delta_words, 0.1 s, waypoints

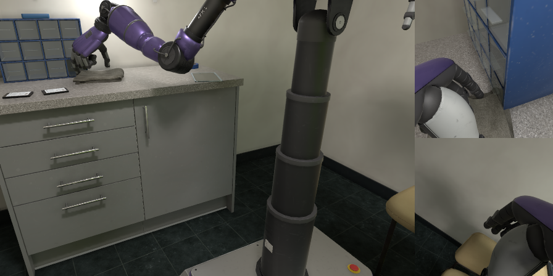R 846 33 1242, 0 100 0, 89 0 46, 168, tips 26 -19 216, 37 182 218, 7 183 219, -22 184 213, -49 181 180. L -619 264 1606, -7 88 47, 87 -17 46, 87, tips 26 -4 218, 26 -159 220, 11 -76 130, -17 -70 116, -37 -68 104. Camera 1231, 0 39 92, 100 0 0

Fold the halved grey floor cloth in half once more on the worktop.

R left 1t500500500m500500500l500500500 L left 6 up 4 near 4 tipaway 1 tipright 3 close 6t500496500i500505500m500500499r500500500l500500500
